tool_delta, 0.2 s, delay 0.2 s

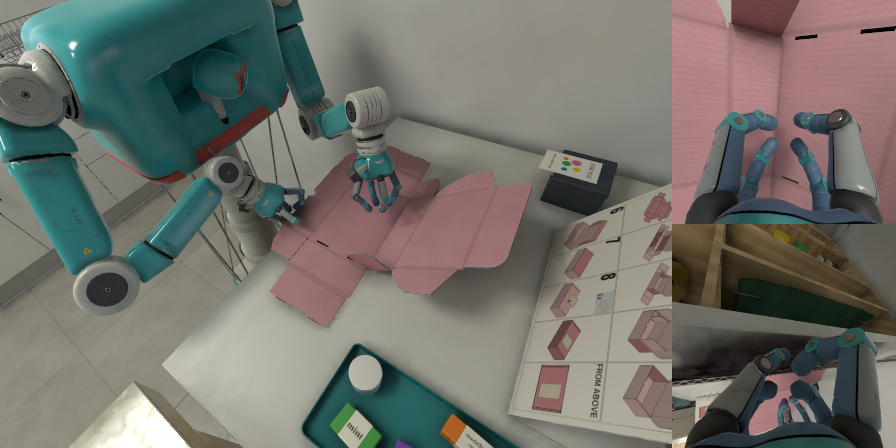R -156 582 522, 60 80 6, 66 -53 53, 5, tips 0 0 124, 19 0 91, 0 19 91, -19 0 91. L 40 533 496, 8 92 -38, -96 -3 -27, 29, tips 0 23 120, 19 0 119, 0 -19 119, -20 0 119. Base. Camera 605, -8 76 64, 99 11 0

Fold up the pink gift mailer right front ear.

R500500500500500500501i500500500m500500500r500500500 L468522522487479484502t500500503i503500504m500497504r498500504
